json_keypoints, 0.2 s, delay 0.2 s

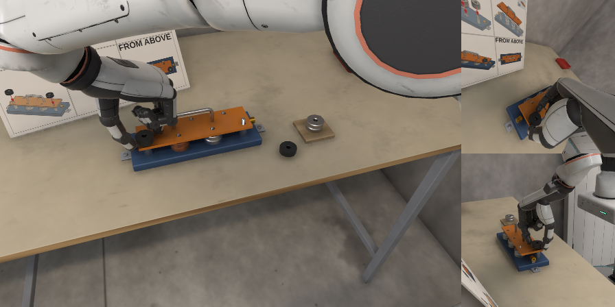R 641 341 73, -1 0 -100, 41 -91 -1, 22, tips 21 36 177, 21 98 178, 9 61 105, -14 57 94, -31 55 84. Camera 139 359 507, 65 -25 -72, -36 -93 0
{"arm": {"points": [642.8, 340.5, 192.6, 632.7, 360.2, 72.8, 650.2, 321.5, 72.5], "thumb": [21.3, 35.6, 176.7], "index": [21.2, 97.5, 178.5], "middle": [9.1, 61.3, 105.1], "ring": [-14.1, 57.3, 93.9], "little": [-30.6, 55.5, 84.3]}}

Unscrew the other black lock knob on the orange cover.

{"arm": {"points": [642.1, 340.6, 192.9, 633.6, 357.8, 73.1, 648.9, 324.1, 72.8], "thumb": [21.3, 39.6, 176.7], "index": [21.2, 91.5, 178.5], "middle": [9.0, 61.3, 105.3], "ring": [-14.3, 57.3, 93.3], "little": [-30.3, 55.6, 84.3]}}
